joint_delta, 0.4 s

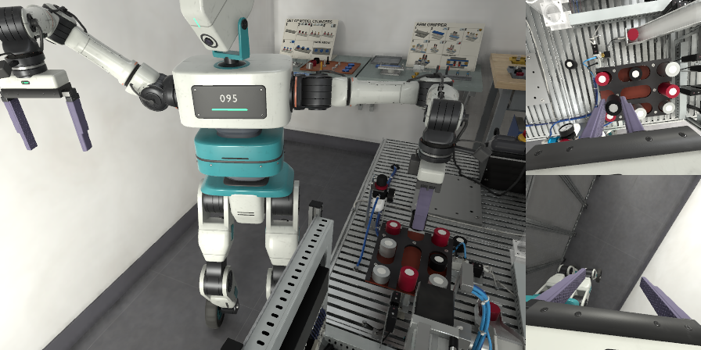R joints -11 132 28 97 -47 95 -156, 386 -355 364, 0 0 -100, 0 -100 0, 128. L joints 109 89 -98 106 93 -99 89, 365 482 173, 1 0 -100, 95 -32 1, 34. Torso joints 349. Base. Camera 1065 217 716, -84 -12 -52, -12 99 -4

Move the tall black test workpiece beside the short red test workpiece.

R500500500501499500500500 L491535502522493500487490 B500500500
